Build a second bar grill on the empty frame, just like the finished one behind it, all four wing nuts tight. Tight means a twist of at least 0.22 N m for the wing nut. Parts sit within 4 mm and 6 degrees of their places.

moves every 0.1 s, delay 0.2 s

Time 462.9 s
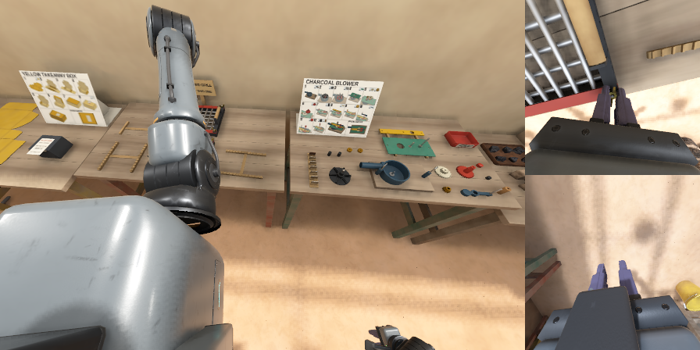C558 R599710210500600500510500401024e548610168 L419683368500600500582500443013e445542370 E585558

L500500500500541500500
L500501500500541500500
L500501500500541500500
L500501500500541500500
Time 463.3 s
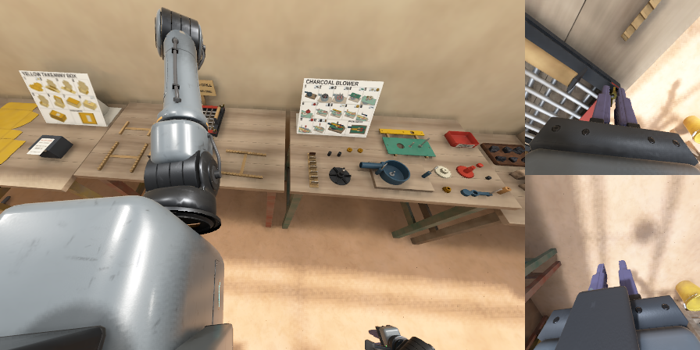C558 R599710210500600500510500401024e548610168 L419683368500600500540500409013e448543371 E585558

L500500500500541500500
L500500500500541500500
L500501500500541500500
L500501500500541500500
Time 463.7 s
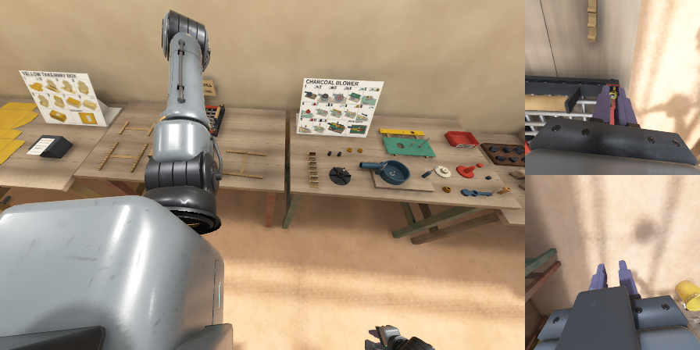C558 R599710210500600500510500401024e548610168 L420683367500600500472500404013e451545372 E585558

L500501500500541500500
L500501500500540500500
L500501500500528500500
L500501500500512500500
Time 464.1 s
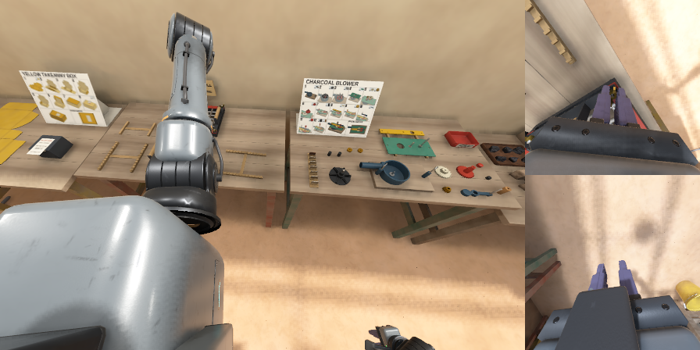C558 R599710210500600500510500401024e548610168 L420683367500600500421500439013e453546373 E585558

hold
hold
L500501500500499500531
hold
hold
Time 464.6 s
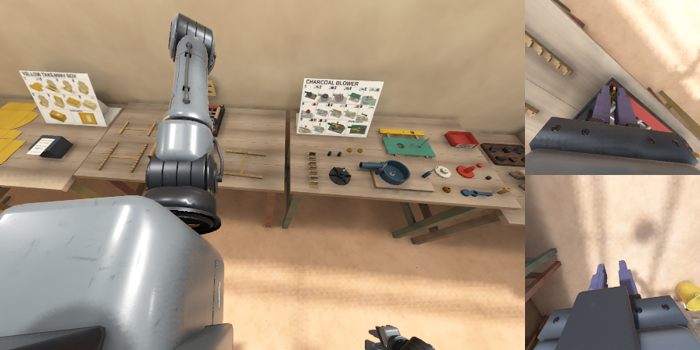C558 R599710210500600500510500401024e548610168 L420683367500600500411500454013e454547373 E585558

hold
hold
hold
L500500500500498500500
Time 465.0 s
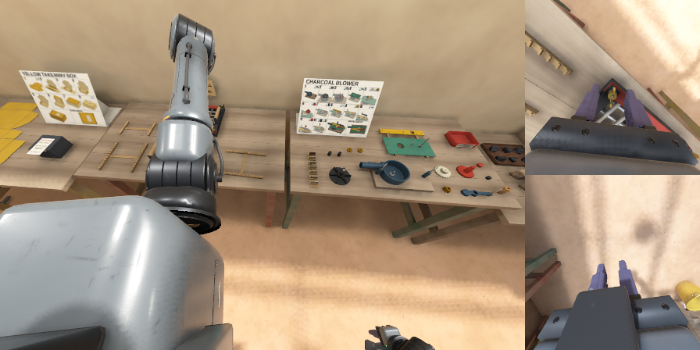C558 R599710210500600500510500401024e548610168 L420683367500600500411500454044e454547373 E585558

L500500500500491500500
L500500500500480500500
L500499500500464500500
L500499500500452500500
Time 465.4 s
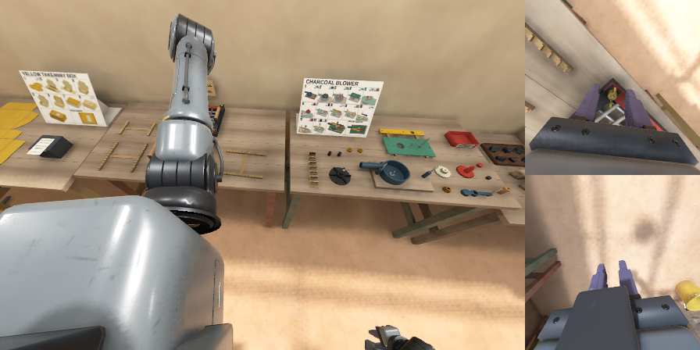C558 R599710210500600500510500401024e548610168 L420683367500600500417500445044e454547373 E585558

L500500500500447500500e493496498
L500500500500446500500e492496498
L500500500500446500500e493496498
L500500500500446500500e494496498
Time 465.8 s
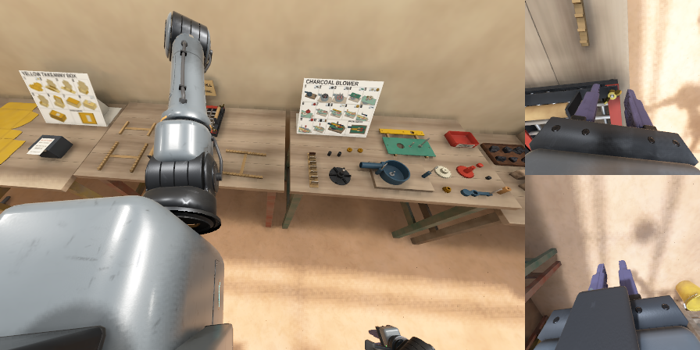C558 R599710210500600500510500401024e548610168 L420683367500600500464500407044e452545372 E585558

L500500500500446500500e494497498
L500500500500446500500e493496498
L500500500500446500500
L500500500500446500500
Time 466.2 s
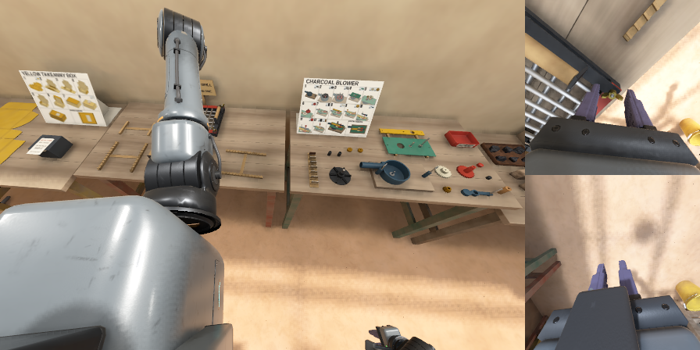C558 R599710210500600500510500401024e548610168 L419683368500600500544500410044e449544372 E585558

L500500500500446500500
L500500500500447501500
L500500500500447500500
L500500500500446500500e488496496
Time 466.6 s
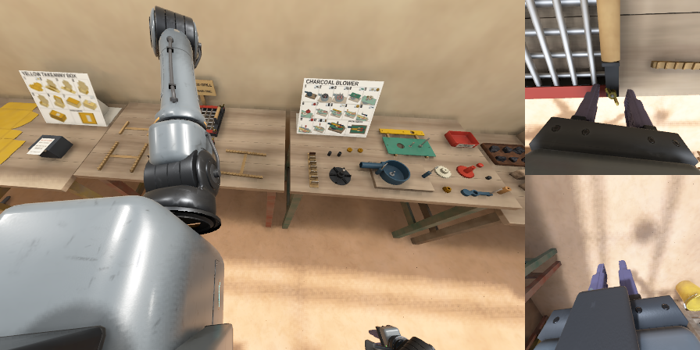C558 R599710210500600500510500401024e548610168 L419683368500600500598500481044e446543371 E585558

L500500500500446500500e487495495
L499500500500446500500e488496496
L499500500500446500500e489497496
L500500500500446500500e488496495
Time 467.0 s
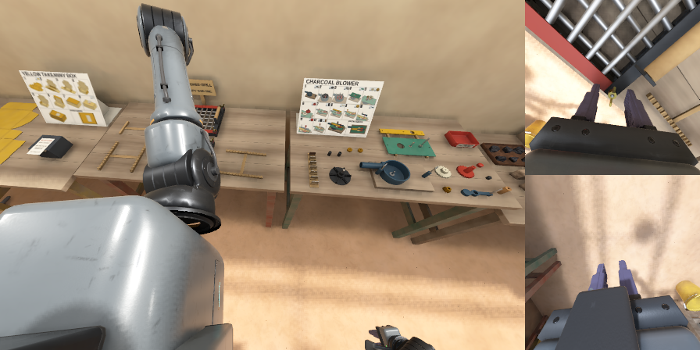C558 R599710210500600500510500401024e548610168 L419683367500600500581500559044e441541369 E585558

L500501499500446500500
L500500500500447500500
L500500500500447500500
L500500500500446500500
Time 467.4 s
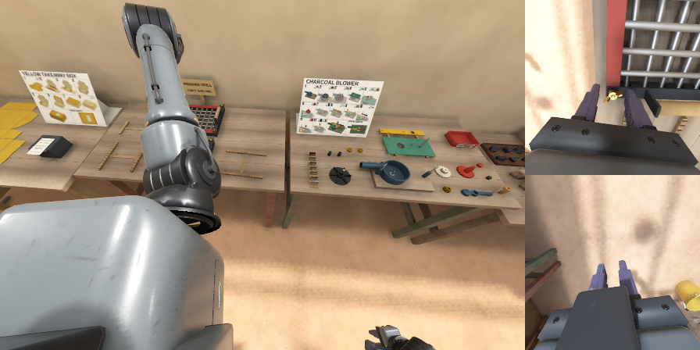C558 R599710210500600500510500401024e548610168 L419683367500600500512500599044e436539367 E585558

L500500500500446500500e482497492
L500500500499446500500
L500499501500446500500
L500499500500446500500
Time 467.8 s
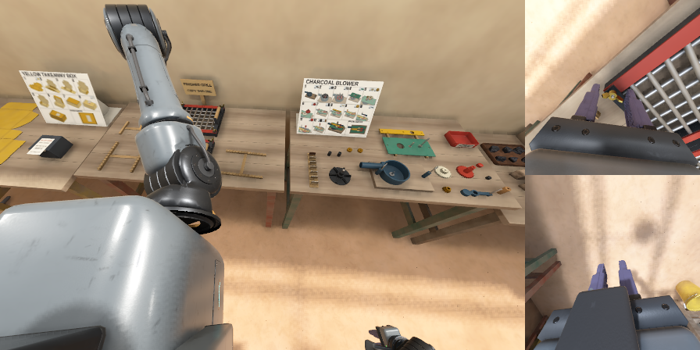C558 R599710210500600500510500401024e548610168 L419683367500600500443500582044e430538364 E585558

L500500499500446500500
L500500500500451500500
L501500500500463500500
L500500500500473500500
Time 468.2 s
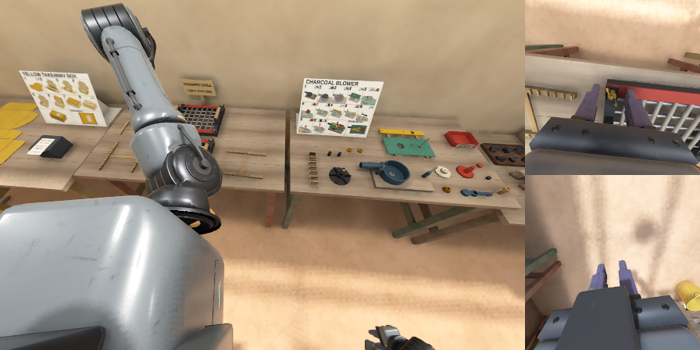C558 R599710210500600500510500401024e548610168 L419683367500600500401500514044e422538360 E585558

L500500500500477500500
L500499501500478500500e481502487
L500500501500482500500e470506480
L500500499500491500500e478506485
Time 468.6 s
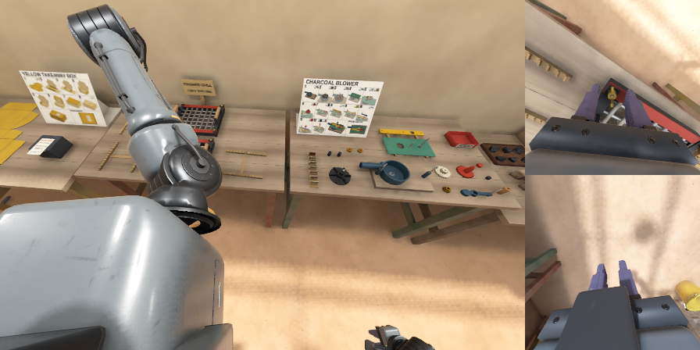C558 R599710210500600500510500401024e548610168 L419683367499600500407500463044e417538357 E585558

L500500499
hold
L500500501500500500460
L500500500500500500460
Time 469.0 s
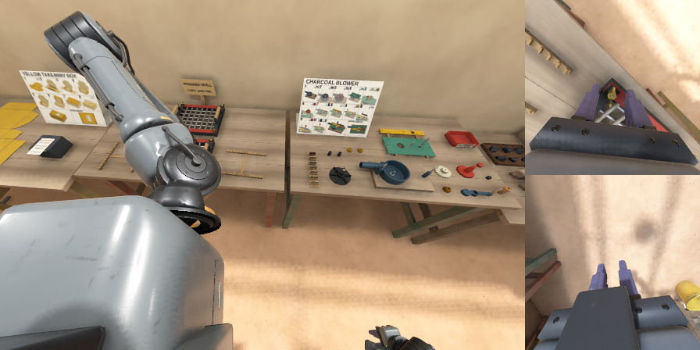C558 R599710210500600500510500401024e548610168 L420683367500600500412500452044e409540351 E585558

L500500500500500500460
hold
L500500500
L500500500500500500471
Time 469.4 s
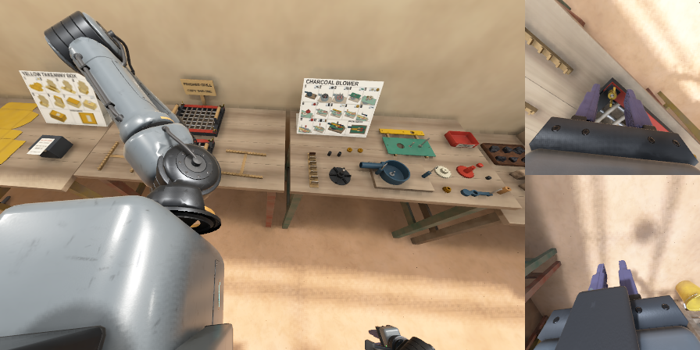C558 R599710210500600500510500401024e548610168 L420683367500600500412500452044e409540351 E585558

hold
hold
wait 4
L500500500500522500500
L500500500500544500500
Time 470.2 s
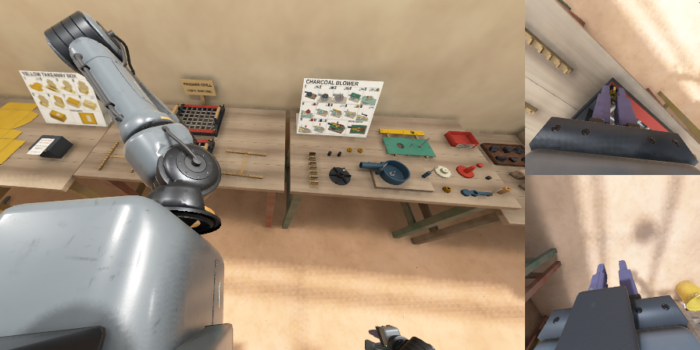C558 R599710210500600500510500401024e548610168 L420683367500600500412500452013e409540351 E585558

L500500500500551500500
L500500500500551500500
L500500500500551500500
L500500500500551500500
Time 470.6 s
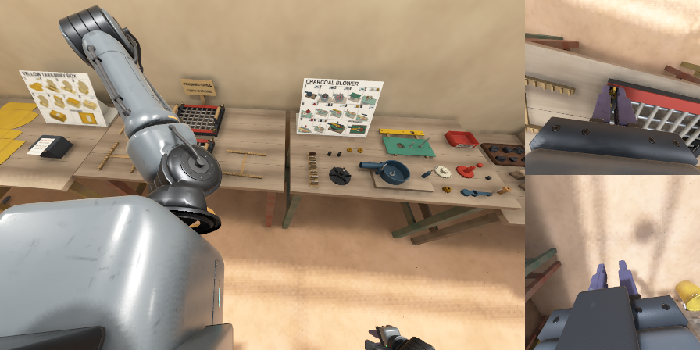C558 R599710210500600500510500401024e548610168 L419683367500600500400500502013e414538355 E585558

L500500500500552500500
L500500500500552500500
L500500500499551500500
L501500500500551501500
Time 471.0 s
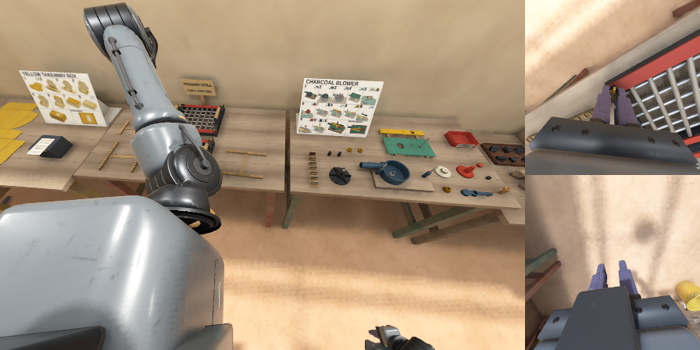C558 R599710210500600500510500401024e548610168 L419683367500600500438500578013e423538360 E585558

L500500500500552500500e514501507
L500500499500552500500e512502506
L500500499500551500500e514502506
L501500499500551500500e515503506
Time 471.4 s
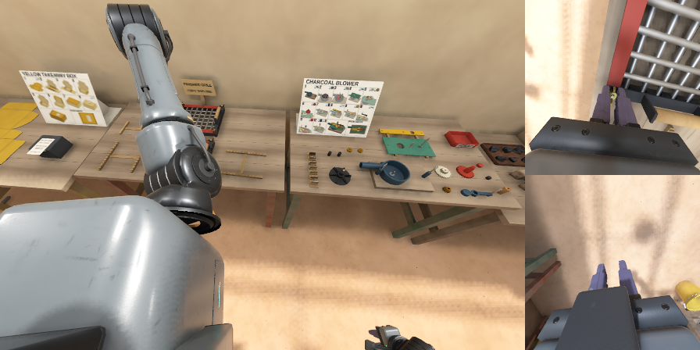C558 R599710210500600500510500401024e548610168 L419683367500600500512500599013e430538364 E585558

L501500499500551500500e513503506
L501500499500551500500e512503506
L501500499500551500500e512503505
L500500499500552500500e512503504
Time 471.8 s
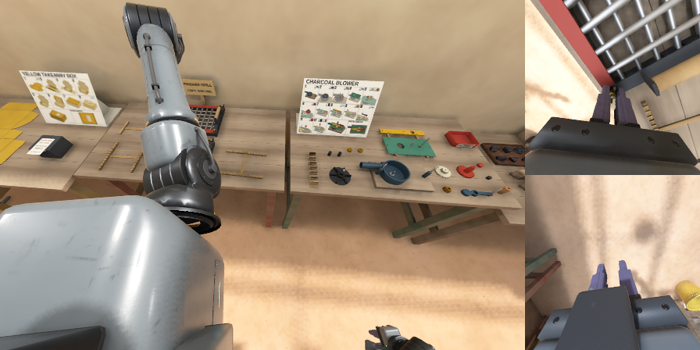C558 R599710210500600500510500401024e548610168 L419683367500600500578500563013e436539367 E585558

L501500499500552500500e511503504
L501500499500551501500e510503504
L501500499499551500500e509503503
L501500499499551500500e509503502
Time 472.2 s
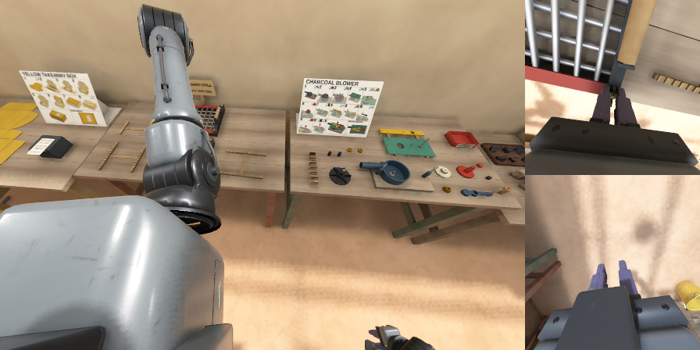C558 R599710210500600500510500401024e548610168 L419683368500600500600500499013e442541369 E585558

L500500499500551500500e508503503
L500500499500552500500e508503503
L500500499500552500500e508503502
L500500499500551500500e507503502
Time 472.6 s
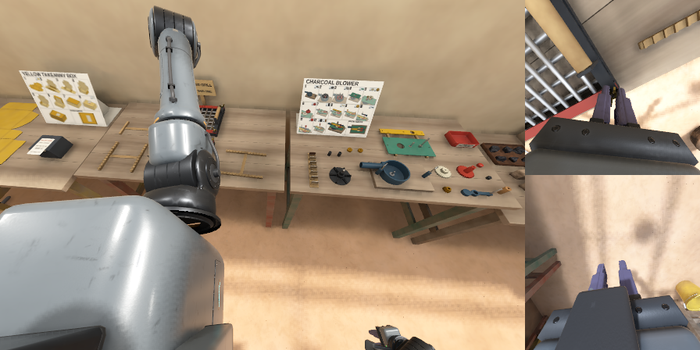C558 R599710210500600500510500401024e548610168 L419683368500600500570500429013e445542370 E585558

L500500499499551500500e507503502
L500500499499552500500e507503502
L500500499500552500500e506502502
L500500499500551500500
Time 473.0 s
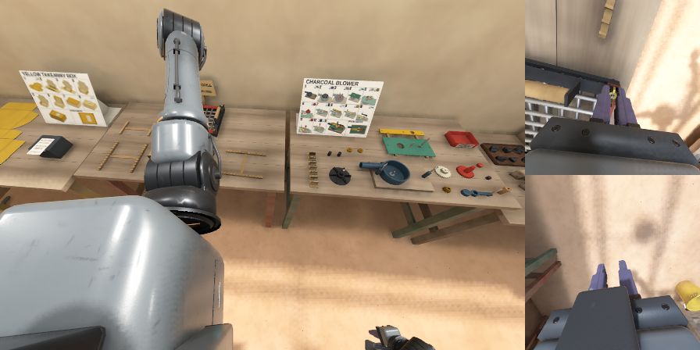C558 R599710210500600500510500401024e548610168 L420683368500600500500500400013e449544372 E585558

L500500499500551500500
L500500499500548500500
L500500499500530500500
hold
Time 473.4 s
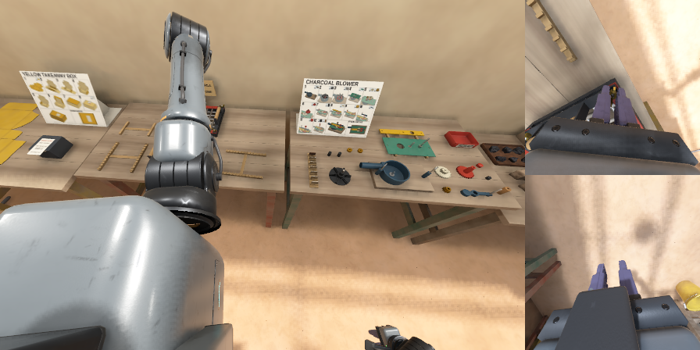C558 R599710210500600500510500401024e548610168 L420683367500600500423500436013e451546372 E585558

L500499499500502500500
hold
hold
L500500500500500500500
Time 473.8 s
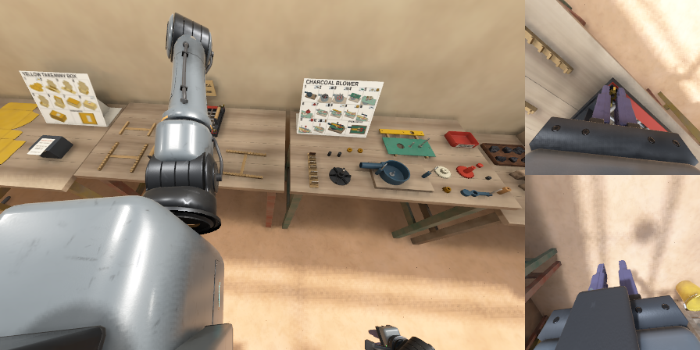C558 R599710210500600500510500401024e548610168 L420683367500600500413500451013e452546373 E585558

hold
hold
hold
L500500500500500500531
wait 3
L500500500
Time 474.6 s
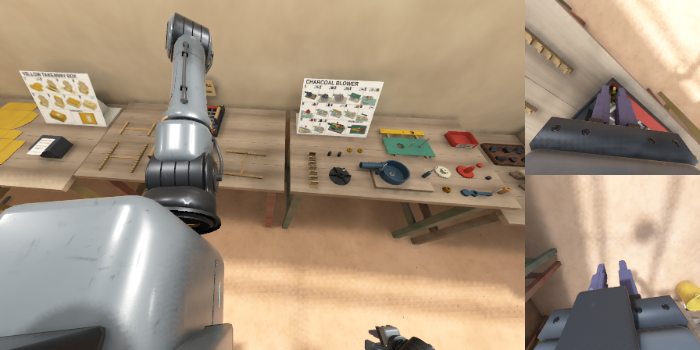C558 R599710210500600500510500401024e548610168 L420683367500600500412500452022e452546373 E585558

hold
L500500500500499500500
L500500500500493500500
L500501500500485500500
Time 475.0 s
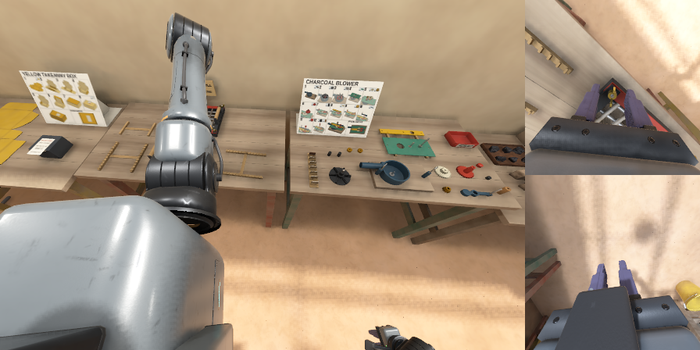C558 R599710210500600500510500401024e548610168 L420683367500600500413500452044e452546373 E585558

L501501500500470500500
L500500500499455500500
L500499500500448500500
L500500500500447500500
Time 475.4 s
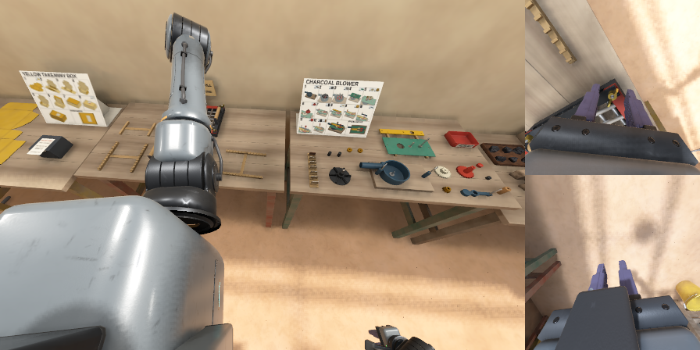C558 R599710210500600500510500401024e548610168 L420684367500600500428500431044e452546373 E585558

L500500500500447500500e492496498
L500500500500446500500e491495497
L500500500500446500500e492496498
L499500499500447500500e493497498
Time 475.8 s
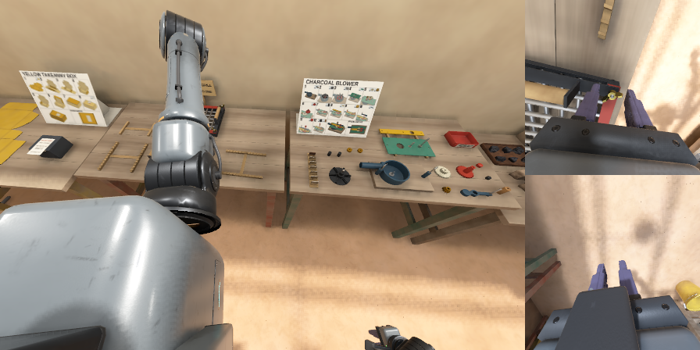C558 R599710210500600500510500401024e548610168 L420684367500600500499500400044e449545372 E585558

L500500500500447500500e493497498
L500501500500447500500e492497497
L500500500500446500500
L500500500500446500500
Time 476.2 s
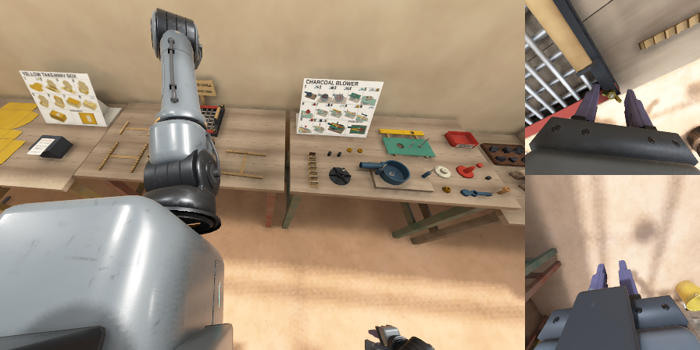C558 R599710210500600500510500401024e548610168 L419684367500600500572500431044e446543371 E585558

L500500501500447500500
L500500500500447500500
L500500500500446500500e488496496
L500500500500446500500e486495495
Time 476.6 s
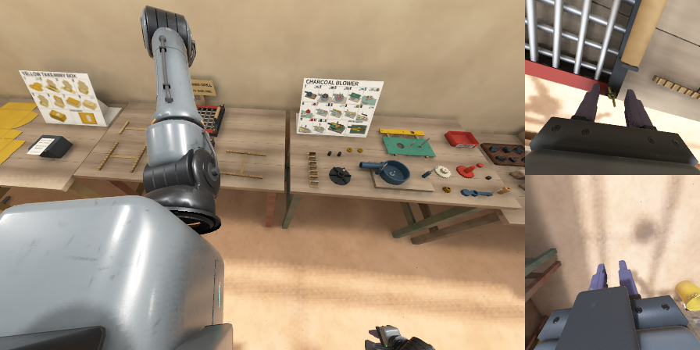C558 R599710210500600500510500401024e548610168 L419683367500600500599500515044e442542370 E585558

L500500500500447500500e487496495
L500500500500447500500e488496495
L500500500500446500500e487496494
L500499500500446500500e486496493
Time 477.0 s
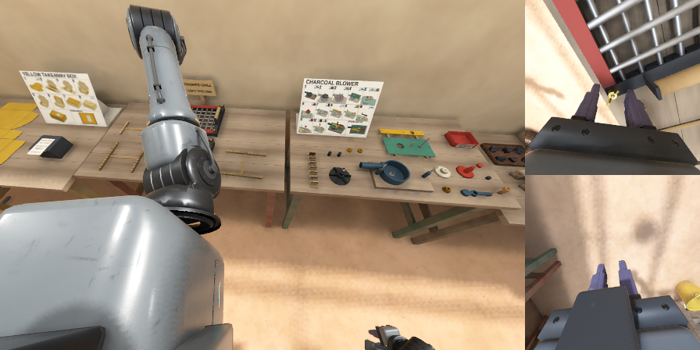C558 R599710210500600500510500401024e548610168 L419684367500600500564500577044e437540368 E585558

L501499500499447500500e485497493
L500499500499447500500e484497492
L500500500500447500500e484498492
L500500500500446500500e483499491
